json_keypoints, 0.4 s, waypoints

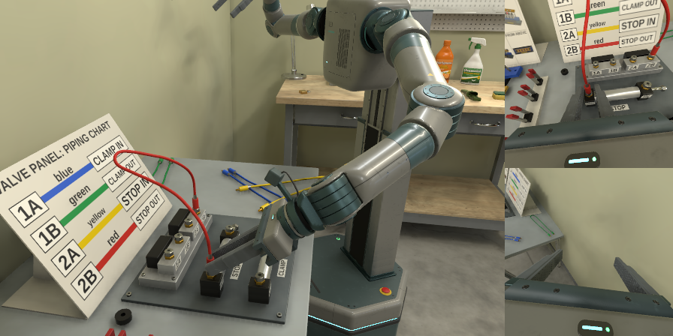R 423 -434 483, 76 14 -64, 30 -94 16, 128. L 722 656 82, 71 -37 -60, -47 -88 0, 28. Base. Camera 839 1251 549, -28 -87 -41, -95 30 0
{"right": {"points": [331.5, -450.1, 559.7, 400.2, -364.3, 471.5, 445.1, -503.3, 495.3]}, "left": {"points": [637.0, 701.0, 154.3, 710.5, 634.7, 82.2, 733.2, 677.5, 82.3]}, "base": [0.0, 0.0, 0.000]}

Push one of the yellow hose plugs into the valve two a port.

{"right": {"points": [331.4, -450.0, 559.4, 400.3, -364.1, 471.3, 445.1, -503.2, 495.1]}, "left": {"points": [591.1, 707.1, 191.9, 665.7, 644.2, 118.0, 686.0, 688.1, 117.0]}}
